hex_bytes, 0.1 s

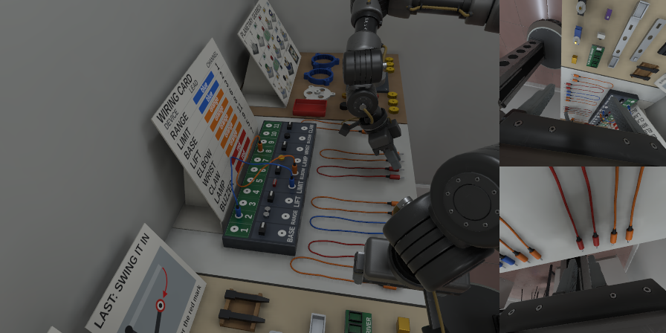R 329 678 829, 48 87 -11, 23 0 97, 22. L 173 495 339, 10 91 41, -97 0 23, 100. Base. Camera 739, -5 63 78, 100 8 0

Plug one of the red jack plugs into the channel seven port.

8418088478097427FFCD7800800800800800800174800800800
